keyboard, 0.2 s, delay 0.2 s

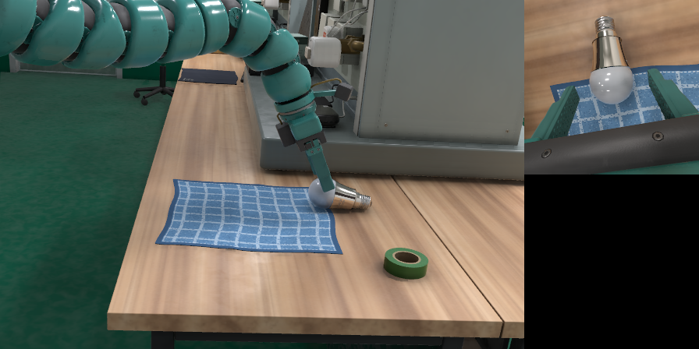R 131 359 1022, 42 91 3, 10 -2 -99, 80. Camera 421, 2 34 94, 100 -7 0

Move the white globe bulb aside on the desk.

> d3 f13 x8
